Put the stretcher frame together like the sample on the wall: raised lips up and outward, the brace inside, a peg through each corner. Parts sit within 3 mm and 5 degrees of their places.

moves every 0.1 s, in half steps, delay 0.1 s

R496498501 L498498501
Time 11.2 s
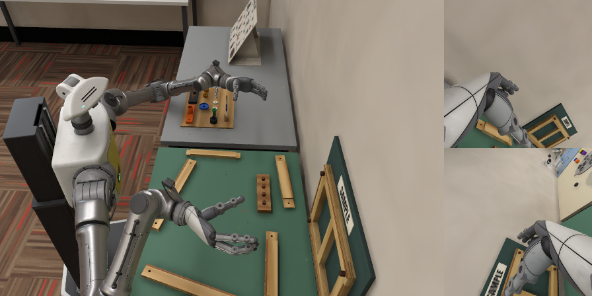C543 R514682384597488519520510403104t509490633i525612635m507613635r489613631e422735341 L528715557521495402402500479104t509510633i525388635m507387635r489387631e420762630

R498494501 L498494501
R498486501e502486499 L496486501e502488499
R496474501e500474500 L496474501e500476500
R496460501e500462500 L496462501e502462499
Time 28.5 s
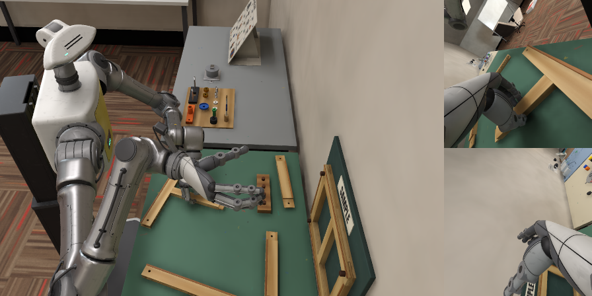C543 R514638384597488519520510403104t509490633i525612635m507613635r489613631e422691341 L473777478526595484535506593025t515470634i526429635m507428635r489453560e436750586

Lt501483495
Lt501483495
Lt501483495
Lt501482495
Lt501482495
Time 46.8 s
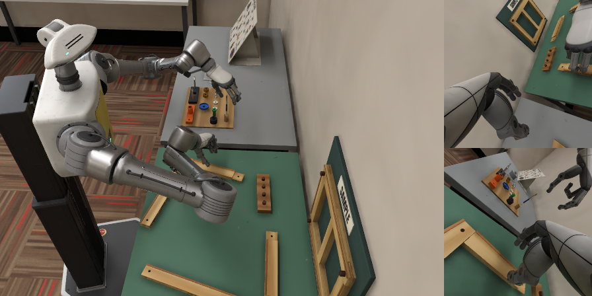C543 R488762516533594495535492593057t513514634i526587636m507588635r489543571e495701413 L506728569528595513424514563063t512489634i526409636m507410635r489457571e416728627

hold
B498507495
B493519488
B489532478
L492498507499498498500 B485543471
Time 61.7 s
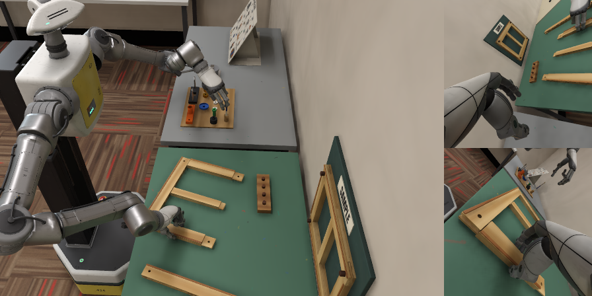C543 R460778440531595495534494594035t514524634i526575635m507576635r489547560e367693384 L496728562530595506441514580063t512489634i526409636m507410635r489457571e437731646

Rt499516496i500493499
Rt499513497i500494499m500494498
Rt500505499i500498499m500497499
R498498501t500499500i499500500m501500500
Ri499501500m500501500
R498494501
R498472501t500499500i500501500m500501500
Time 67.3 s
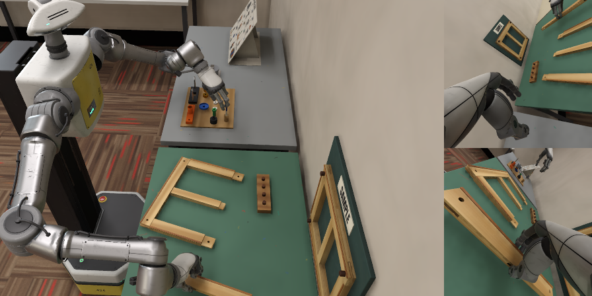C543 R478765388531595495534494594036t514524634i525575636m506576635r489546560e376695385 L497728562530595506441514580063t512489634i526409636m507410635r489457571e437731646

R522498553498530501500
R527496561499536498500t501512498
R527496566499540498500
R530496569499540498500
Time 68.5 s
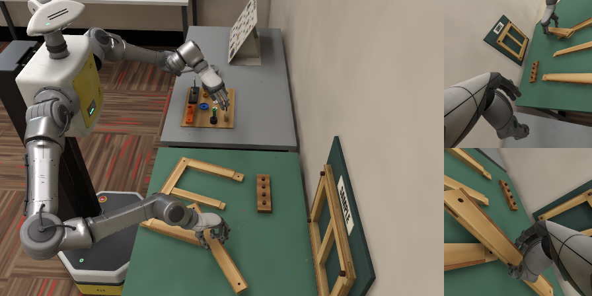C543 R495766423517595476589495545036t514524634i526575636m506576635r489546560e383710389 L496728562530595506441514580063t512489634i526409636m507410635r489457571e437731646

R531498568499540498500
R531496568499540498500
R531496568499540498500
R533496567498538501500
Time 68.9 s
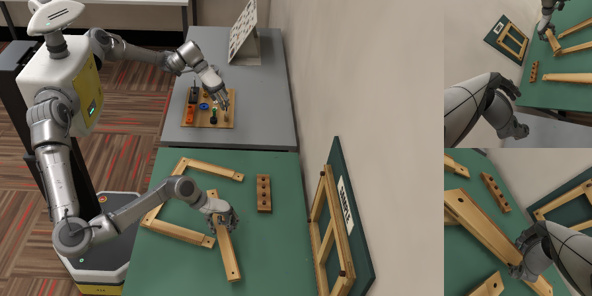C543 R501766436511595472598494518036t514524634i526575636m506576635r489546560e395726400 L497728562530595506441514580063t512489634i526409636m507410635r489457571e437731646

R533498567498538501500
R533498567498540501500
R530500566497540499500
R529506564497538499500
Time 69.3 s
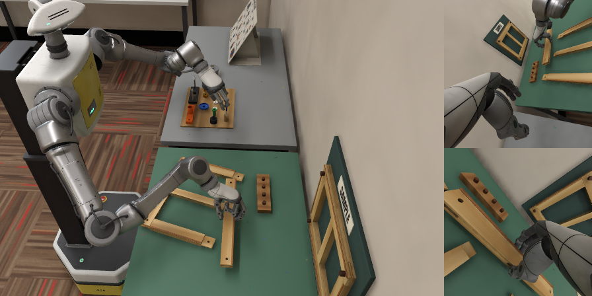C543 R508767449502596470599495490036t514524634i526575636m506576635r489546560e411736415 L497728562530595506441514580063t512489634i526409636m507410635r489457571e437731646

R524524556498532501500
R518540543498524501500
R511546524499514498500
R504542510499506498500e503512519
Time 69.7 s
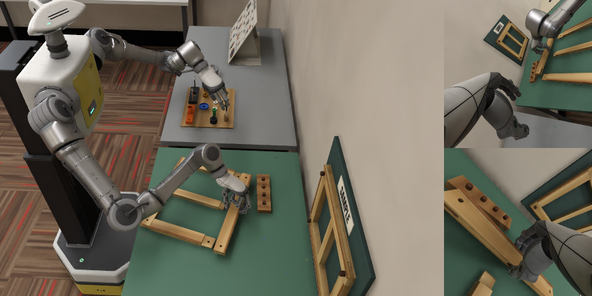C543 R513772460494595470595495468036t514524634i526575636m506576635r489546560e422742431 L497728562530595506441514579063t512489634i526409636m507410635r489457571e437731646

R497526502e499504506
hold
Rt501512498m500495499
Rt501512498i499494499
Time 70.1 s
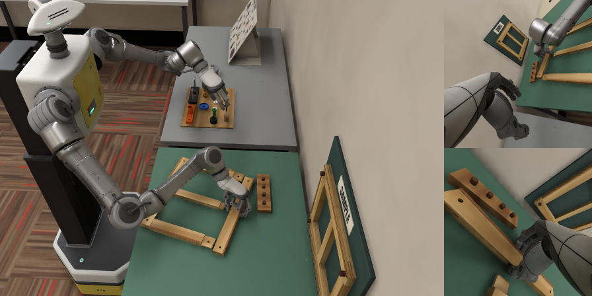C543 R513777461494595470594495465036t514524634i526575636m506576635r489546560e422743433 L496728562530595506441514580063t512489634i526409636m507410635r489457571e437731646

Rt501509498i499496499m500496499
Rt500503500i500499500m500498500
Rt500499500i501500500m500500499
R500496500i500501500m500501500
R498496497t500499500i500501500
R492496488i500501500m500501500
R488498477t500497500i500503500m500503500
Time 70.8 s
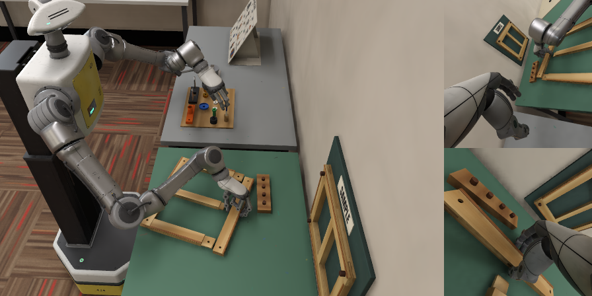C543 R513777461494595470594495465039t514522634i526577636m506577636r489546560e422743433 L497728562530595506441514579063t512489634i526409636m507410635r489457571e437731646

R485498472t499494500i500507500m500507500r500499503
R486500474499498498500t499495500i500507500m500507500r500499506
R492500484t500498500r500499506
R497498495498500501500r500499506
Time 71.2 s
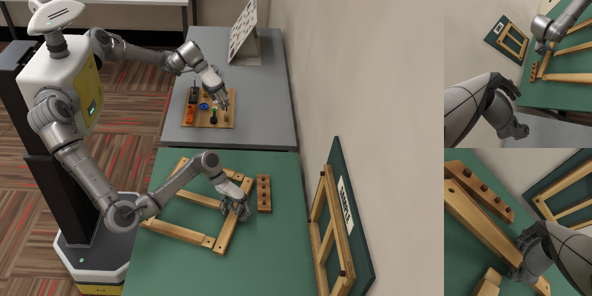C543 R511777456495595470594494466050t513517634i526583636m506583636r489545563e418743429 L496728562530595506441514580063t512489634i526409636m507410635r489457571e437731646

Rr500499505 L498498501
Rr500499504
Rt500503500i500497500m500498500r500499503
Rt501505500i500494500m500495500
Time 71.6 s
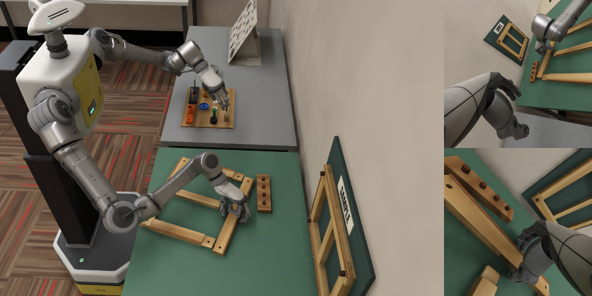C543 R511777455494595469594495466052t513517634i526585636m506585636r489544570e418743429 L497728562530595506441514579063t512489634i526409636m507410635r489457571e437731646

Rt501505500m500495500
Rt501505500i500494500m500495500
Rt501504500i500495500m500495500
Rt501504500m500495500
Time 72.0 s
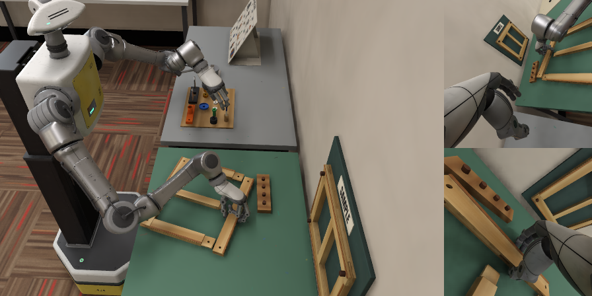C543 R511777455494595469594495466041t514522634i526578636m506580636r489543572e418743429 L496728562530595506441514580063t512489634i526409636m507410635r489457571e437731646

Rt501512497i499493498m500495498r500500498
Rt502525493i498488497m500490496r500500497
Rt502527492i498487497m500489496r500500497
Rt502523494i498488497m500490497r500500497
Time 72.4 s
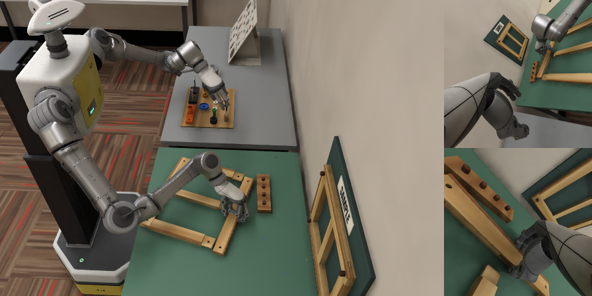C543 R511777455494595469594495466035t514525634i526576635m507576635r489543569e418743429 L497728562530595506441514580063t512489634i526409636m507410635r489457571e437731646

Rt502522494i499487497m500489497r500500497
Rt501520495i499488497m500490497r500500497
Rt501519495m499491497r500500497
Rt501517496i498490498m499492498r500501497
R497498507t501516497i498491498m499493498r500501497
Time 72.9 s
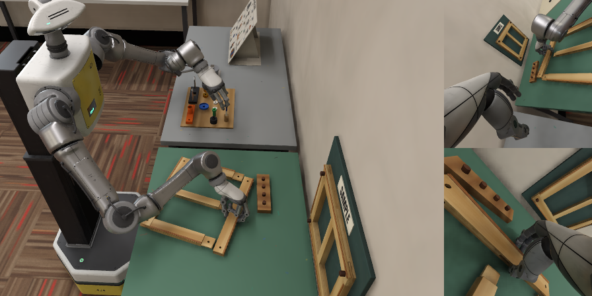C543 R511777455494595469594495466035t514525634i526576635m507576635r489543565e418743429 L497728562530595506441514580063t512489634i526409636m507410635r489457571e437731646

R499498513t501515497i499491498r500501497
R497498518t501515497r500501498
R496500517t501514497i499492498m500494498r500501498
R491500513t500514497r500502499
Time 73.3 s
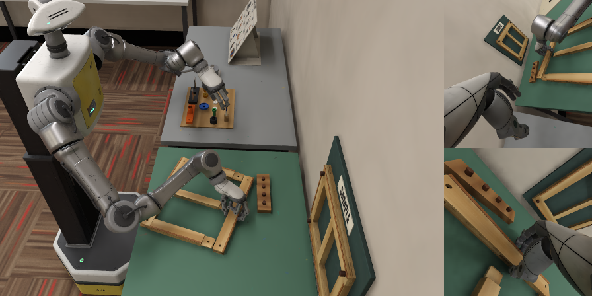C543 R511777458494595469594495466035t514525634i526576635m506576635r489545561e419744430 L496728562530595506441514580063t512489634i526409636m507410635r489457571e437731646

R484498508t500514497
R482498505500504500500t500514497
R482498502500508500500t500515497
R482498502500510500500t500515496
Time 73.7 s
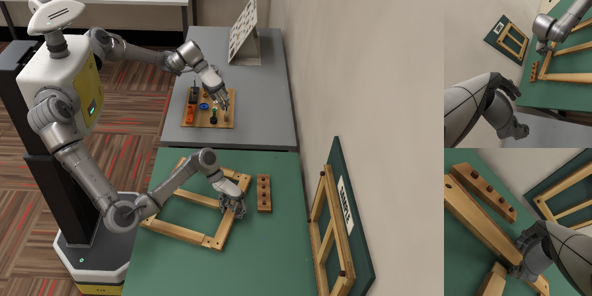C543 R508777459494595469594494465035t514525634i526576635m507576635r489547560e418745431 L496728562530595506441514580063t512489634i526409636m507410635r489457571e437731646

R482498502500508500500t500515496
R485500502500506500500t500515497
R489498502500506500500t500516496i499491498m500493498
R492498503t500518496i499490498m500492498
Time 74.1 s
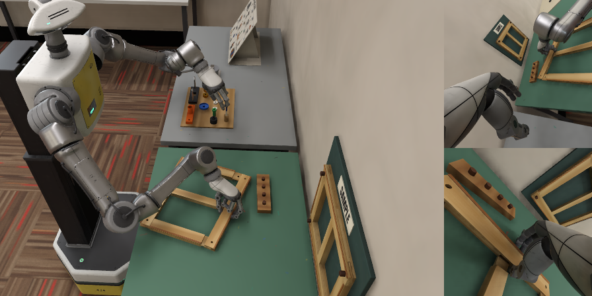C543 R505778460492595470591494460035t514525634i526576635m507576635r489547560e417746431 L497728562530595506441514579063t512489634i526409636m507410635r489457571e437731646

R495498503500502500500t500518496
R497498507t500518496
R498498508t500518496e508496502
R495498508500496500500t500517496
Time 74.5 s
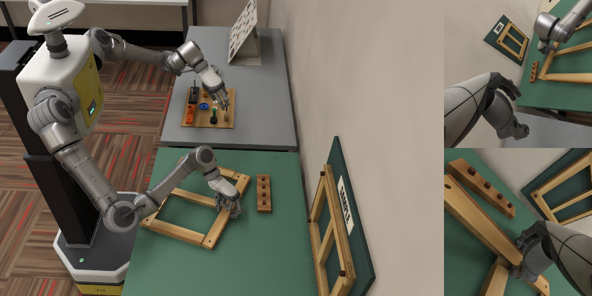C543 R505777461492595470591494458035t514525634i526576635m507576635r489547560e417747432 L497728562530595506441514580063t512489634i526409636m507410635r489457571e437731646

R492498505500494500500t500517496i499491498
Rt500516496
Rt500516497m500493498
Rt500516497
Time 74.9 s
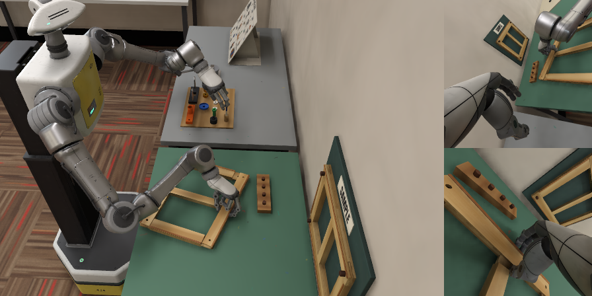C543 R504777462493595470592494461035t514525634i526576635m507576635r489547560e417747431 L497728562530595506441514580063t512489634i526409636m507410635r489457571e437731646

Rt500515497
Rt500515497
Rt500515497i499492499m499494498
R497500499t500514497
Rt500514497
Rt499513497i499493498m500495498
R499500498t499512497
Rt499512498
Rt499514497
R494500502500498500500t500519496i499491498m500493498
R488500503500492500500t500520495m500492498
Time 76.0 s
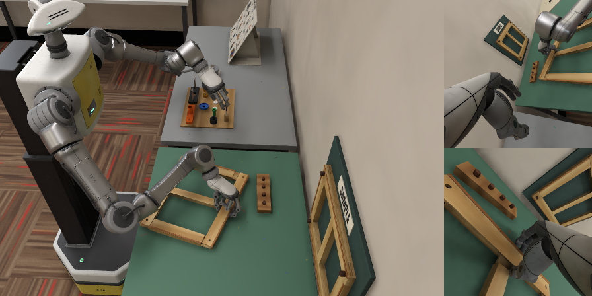C543 R504778462493595470592495461036t514524634i526575635m507576635r489547560e417747431 L496728562530595506441514579063t512489634i526409636m507410635r489457571e437731646

R483500504500490500500t500519496i499490498
R483500504500492500500t500518496
R488500503t500517496
R489500505500498500500t499517496i499490498
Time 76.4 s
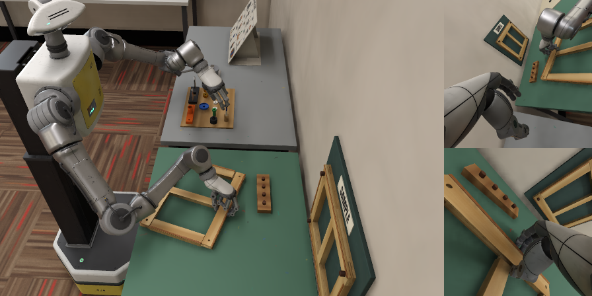C543 R501778462494595469594495465035t514525634i526576636m507576635r489547560e415747429 L496728562530595506441514580063t512489634i526409636m507410635r489457571e437731646

R490500504t499516496i499491498m500493498
Rt499515497
Rt499515497
Rt499515497m499493498
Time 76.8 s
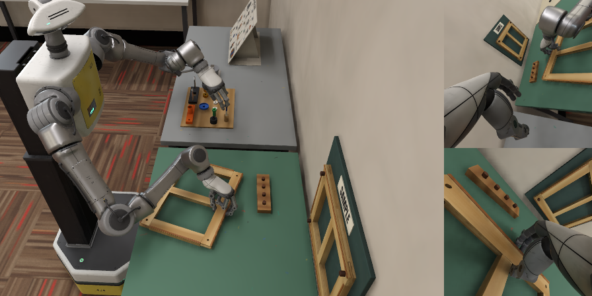C543 R500778463494595469594495466035t514525634i526576636m507576635r489547560e414747429 L496728562530595506441514579063t512489634i526409636m507410635r489457571e437731646

Rt499515497
Rt499507498i500496499m500497499 L498502497500502500500
R498498501t500501500i500500501m501500500 L495508489500508500500
R497496499t500499500i500501500m501500500 L492516479502514499500
Rm500501500 L490524473502518499500
R497480499500498500500t500499500i500501499 L491528468503520501500
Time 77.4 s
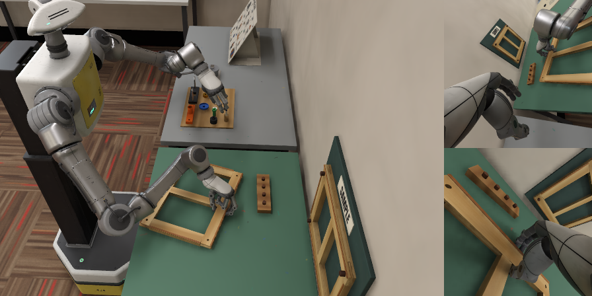C543 R500777463494595469594495466038t514523634i526577636m507578635r489547560e414747429 L496730559531595505446513583063t512489634i526409636m507410635r489457571e437731646

R494452499500496500500t500499500m500501500 L490530466503522501500
R484442494500486500500t499495500i500505500m500505500 L489530464502524499500
R473456487500474500500t499492500i499508500m500508500r500498505 L487530465500524500500
R462478481500464500500t498490500i499510500m500510500r500497507e458474437 L489530464500522500500
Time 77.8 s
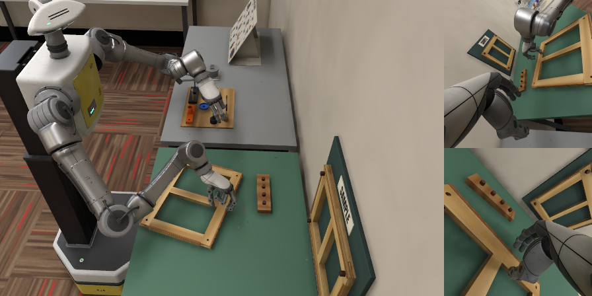C543 R498769462496595469596495473045t514520634i526581635m507581635r489547561e414745427 L494737552531595502461511591063t512489634i526409636m507410635r489457571e437733644

R459490481500460500500t499492500i500508500m500508500r500497507 L489530464502522499500
R458498479501460502500i500505500r500499506 L491530463502524499500
R461498480501460502500 L490530466502524499500
R461498480501460502500 L490532466502524499500
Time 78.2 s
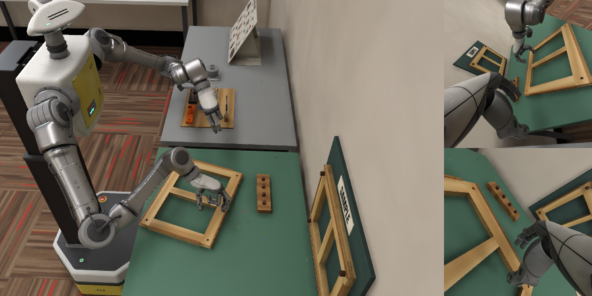C543 R491768458505595469600495500063t512511634i526590635m507590635r489543569e404740413 L493744544531595498476510597063t512489634i526409636m507410635r489457571e437735641

R461498480501462502500r500500501 L490530466502522499500
R460498478503462501500 L490530466500522500500
R460500478503460501500 L490530466500524500500
R461500480503460501500 L490530466502524499500
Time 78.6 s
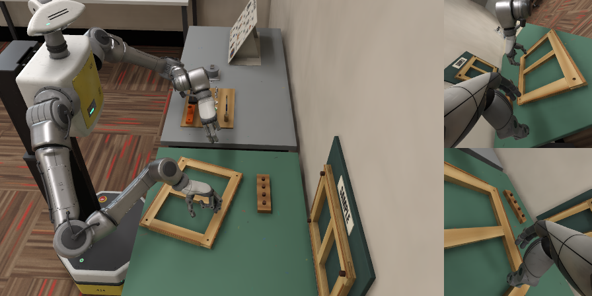C543 R482768453513595472595496531064t512511634i526591635m507591635r489543571e387729399 L491751536531595493495509599063t512489634i526409636m507410635r489457571e439735637

R461498480501460502500 L490530466502522499500
R461498480501462502500 L490530466502522499500
R460498478501462502500 L491530468503524501500
R461498480503460501500 L490530466503524501500
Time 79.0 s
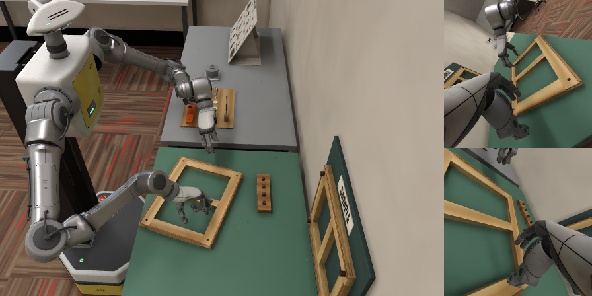C543 R476768449519595476584497553064t512511634i526591635m507591635r489543571e379719392 L489757529530595490509507599063t512489634i526409636m507410635r489457571e441735634

R461498480503460501500e468404468 L490530466500524500500
R462498477501460502500 L491532468500522500500
R460500478501460502500 L491534470502520499500
R463500479501460502500 L493538474502518499500
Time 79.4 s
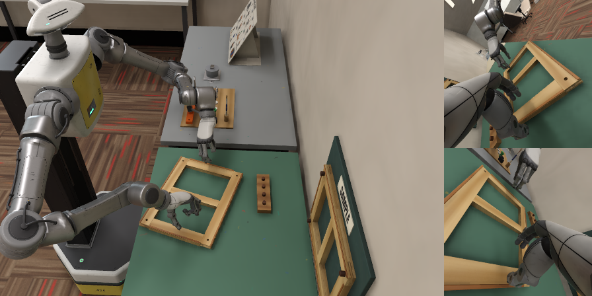C543 R468768445524595483566497575064t512511634i526591635m507591635r489543571e372700385 L488764521528595487525506597063t512489634i526409636m507410635r489457571e444735628

R463502479501460502500 L493540481500514500500e498514475
R463510479501462502500 L494538487500510500500
R466524479501466502500 L496534493
R473536484501474502500 L498530497500502500500
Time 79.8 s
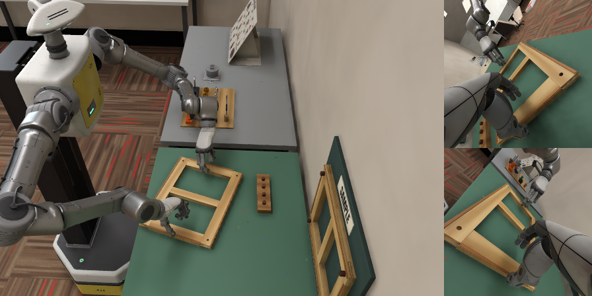C543 R460770440528596491540497592064t512511634i526591635m507591635r489543571e372678384 L487773517527595485534505594063t512489634i526409636m507410635r489457571e444737623

R485542491501486502500 L497526499
R495534503 L496518498
R502518515 L494508490499500498500
R504502521 L490500485
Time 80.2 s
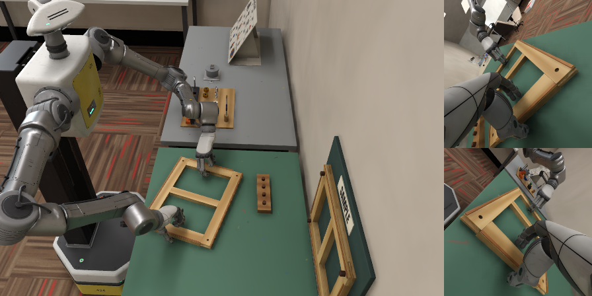C543 R459777439528596494534496594064t512511634i526591635m507591635r489543571e373680384 L487778516527595485535505594063t512489634i526409636m507410635r489457571e443739622

R504498521 L490498485
R504498517 L492498488
R502498515 L494498490
R502498511 L496498493
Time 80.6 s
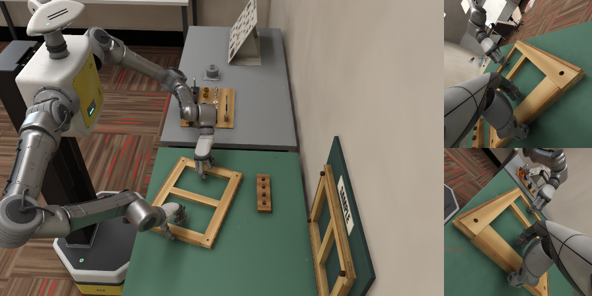C543 R460777443528596493534497594064t512511634i526591635m507591635r489543571e375684384 L486778513527595485535505594064t512490634i526409636m507410635r489457571e443740620

hold
Rt500501500 L497498499
Lt500497500
Rt500502500
hold
Lt501496501
Lt501495501
Rt500503500
R498496504
L498498501t501495500
R498498504 Lt501494500
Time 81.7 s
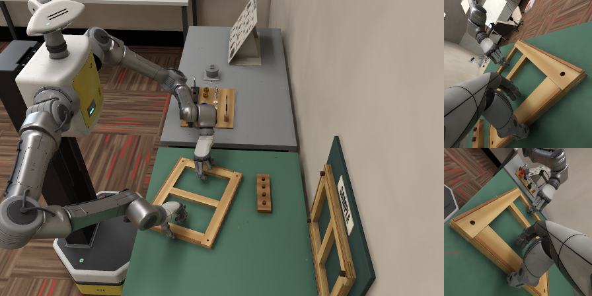C543 R460777444528596494534497594065t512510634i526591635m507591635r489543571e375685384 L485778512527595485535505594065t512491634i526409636m507410635r489457571e443740619

Rt501504500
Lt501494499
hold
R496496498 L500496507t501494499
R493490493t501505499 L500490512
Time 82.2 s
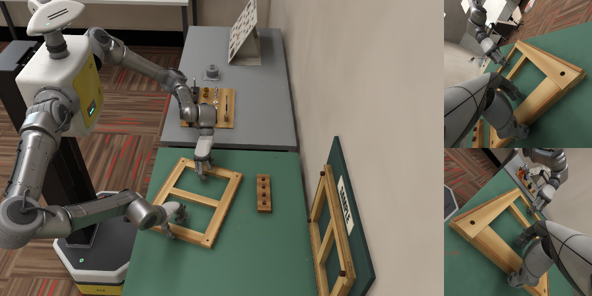C543 R460777444528596494534497594065t512510634i526591635m507591635r489543571e375685384 L485778512527595485535505594064t512490634i526409636m507410635r489457571e443740619

R494462494 L500464512t501495500
R496436498 L499436506
R498424501t500498500 L499422503t500500501
R497432502t499497501 L499430503t499504500
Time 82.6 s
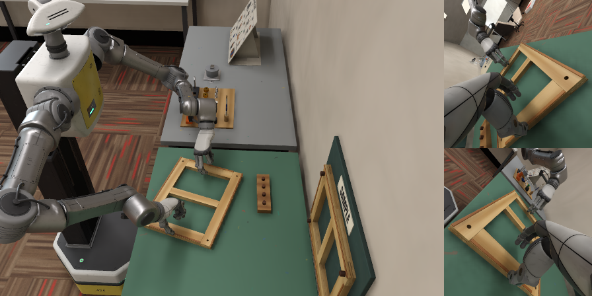C543 R459769442528596493534497594060t513515633i526591635m507591635r489543571e374678384 L486769514527595485535505594059t513484634i526409636m507410635r489457571e445737621

R498456504t499497501 L499458503
L498484501
hold
L498498501t500501500
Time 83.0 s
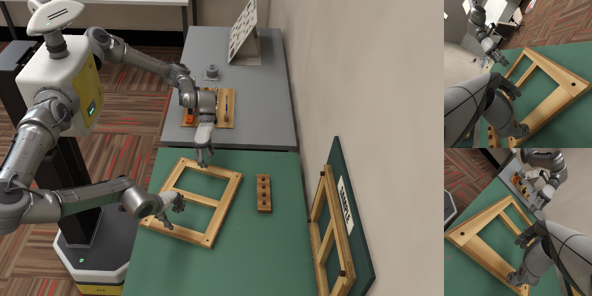C543 R459761443528596493534497594063t512511634i526591635m507591635r489543571e372670384 L486762514527595485535505594063t512488634i526409636m507410635r489457571e448733621

hold
Rt500497500i499503501m499495498
Rt498491501i496510501m498480489
Rt498484500i494517500m499461467
Rt497483499i493515499m500466457
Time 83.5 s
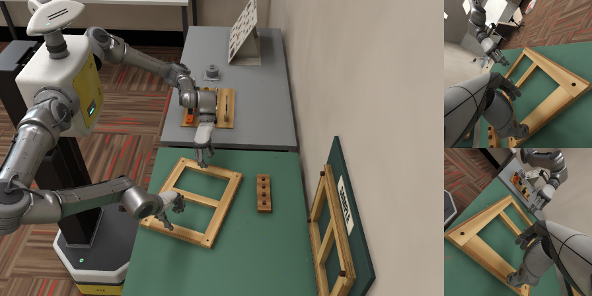C543 R459762443528596494534497594066t511505635i523598637m506576628r489543571e372670384 L486762514527595485535505594063t512489634i526409636m507410635r489457571e448733621

Rt498488498i494510498m502480460
L498498501
Ri499502499m500499491
Rm500500497
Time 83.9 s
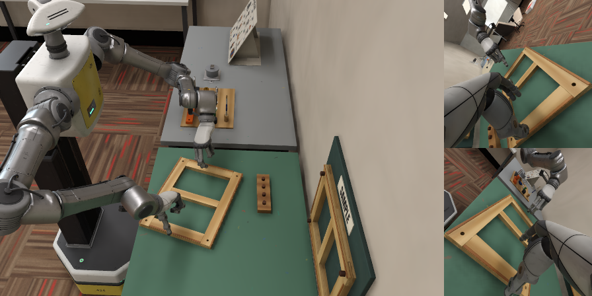C543 R459762443528596494534496594073t509491633i516611635m507548583r489543571e372670384 L486762514527595485535505594063t512489634i526409636m507410635r489457571e448733621

hold
R511498510500502500500t501506501i500493501 L500492512500494500500
R535500525501506502500t502509501i500489501 L504480528498486501500
R558502543503510505500t502511501i500488501 L507468545497476499500
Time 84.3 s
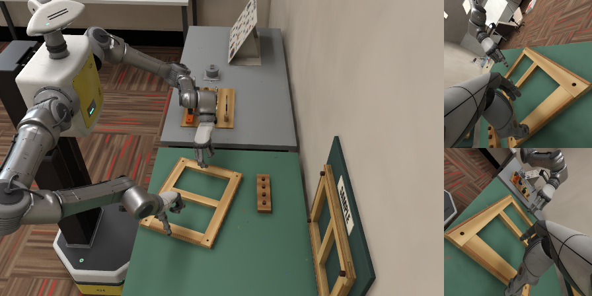C543 R460762443527596494535496594071t509491633i516610635m507548581r489543571e373671384 L486761514527595485533505594063t512489634i526409636m507410635r489457571e447733622

R576502556504514507500t502511500i500490500 L510460557497468499500
R586502561504516507500t502510498i500490496 L512456564496462500500
R589502562504516507500t502510495i500489493 L513454565497462502500
R589504562502516506500t502509492i500490490 L513454565497462502500e482504535
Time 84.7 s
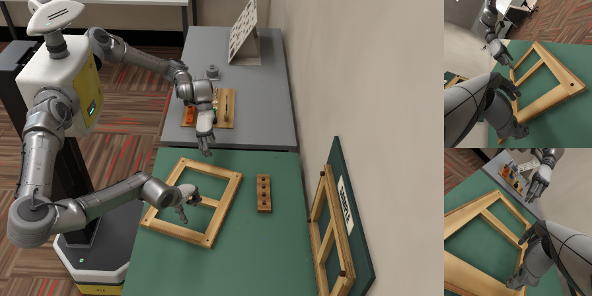C543 R475763453522597494543496590049t511506634i517594635m507548580r489543571e385688386 L488754525530595489513507599063t512489634i526409636m507410635r489457571e444733630

R587504563502518506500t502509490i500491492 L513454565497462499500e482504531
R588504565504518507500t502509493i500491495 L513454565497462499500
R590502564506518506500t502510496i501490498 L512452564497462499500
R589502562503516505500i501490500 L512454564498462501500
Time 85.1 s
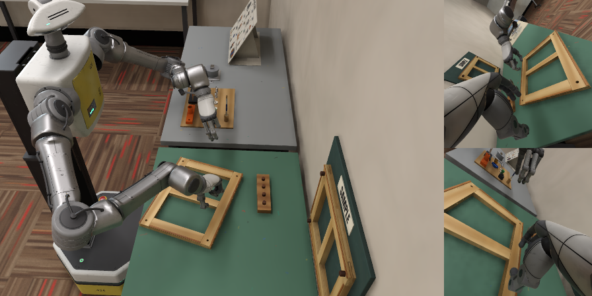C543 R493764466515599494554497584030t514518623i517581624m507548580r489543571e404704394 L491744538531595495486510598063t512489634i526409636m507410635r489457571e440734638

R589502562503516505500t501505500i501495500 L512454564498462501500
R589502562503516505500t501503500i501495500 L513454565497462499500
R589504562503518505500t501504500i501496500e583520575 L512454564496462500500
R587504563503518505500t501504500 L511458559497466499500
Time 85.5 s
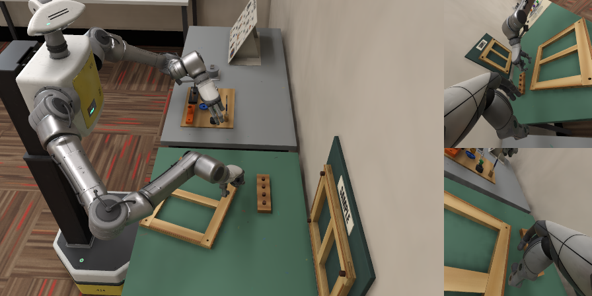C543 R514766480508600496564497577017t516526622i518571624m507547580r489543571e426712412 L495734553531595502456513589063t512489634i526409636m507410635r489457571e437731645

R589504562503516505500t501504500i500498500 L509464548498472501500
R588504560503516505500t500502500 L506476532500482500500
R587504558503518505500t500504499i500495498m500500499 L502488515500492500500
R574510550503516505500t500501500i499500500m500499500
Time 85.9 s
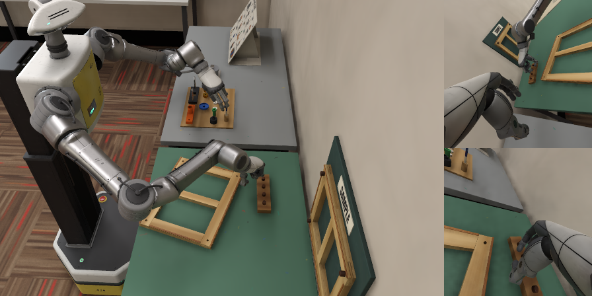C543 R530767491503600498572499569011t516531622i518568624m507547580r489543571e438714425 L496728562530595505442514580063t512489634i526409636m507410635r489457571e437730647

R551522536503510501500t500501500i500499500 L497498499
R526524519502506499500t500501501i500502501m500500501
R508512505t500501500
Rt500501500
